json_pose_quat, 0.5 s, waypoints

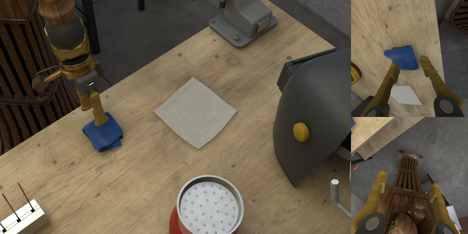R 294 50 1160, 0 0 -100, 0 -100 0, 100. L 371 364 961, 19 17 -97, -73 -63 -25, 50. Camera 869 545 1711, -55 0 -83, -6 100 4
{"right": {"position": [0.294, 0.050, 1.160], "rotation": [0.001, 1.000, 0.001, -0.001], "gripper": 0.100}, "left": {"position": [0.371, 0.364, 0.961], "rotation": [0.116, -0.902, 0.412, -0.054], "gripper": 0.050}}

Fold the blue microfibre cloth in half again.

{"left": {"position": [0.374, 0.367, 0.960], "rotation": [0.090, -0.905, 0.413, -0.042]}}
